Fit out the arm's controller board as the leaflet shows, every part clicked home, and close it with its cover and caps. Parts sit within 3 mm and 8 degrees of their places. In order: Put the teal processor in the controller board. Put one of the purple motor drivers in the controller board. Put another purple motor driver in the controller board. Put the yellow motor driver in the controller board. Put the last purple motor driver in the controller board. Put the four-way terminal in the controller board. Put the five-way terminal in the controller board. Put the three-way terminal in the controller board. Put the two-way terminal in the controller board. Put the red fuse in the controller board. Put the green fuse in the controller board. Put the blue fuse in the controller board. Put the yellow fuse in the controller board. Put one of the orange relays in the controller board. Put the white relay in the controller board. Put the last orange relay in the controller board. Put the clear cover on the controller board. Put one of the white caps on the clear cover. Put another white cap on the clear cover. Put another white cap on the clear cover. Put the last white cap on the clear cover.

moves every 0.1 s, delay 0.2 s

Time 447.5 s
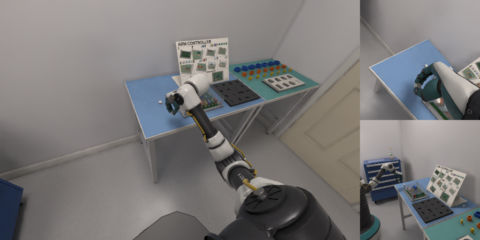C547 R503618375500600500437500578010t516534624i523557625m508560625r490543556l478542551e557614302 E464540

R518494510500510499500
R524497513
R528499515
R531499517
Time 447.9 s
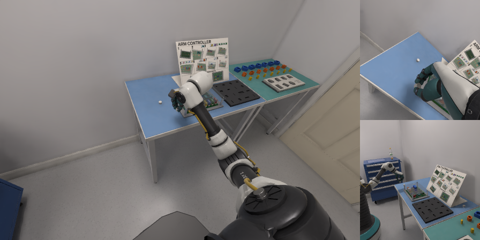C546 R510616379500600500451500587010t516534624i523557625m508560625r490543556l478542551e559612303 E464540

R531498517
R531498517
R530498516t500521492i499493497m498485492
R531498516
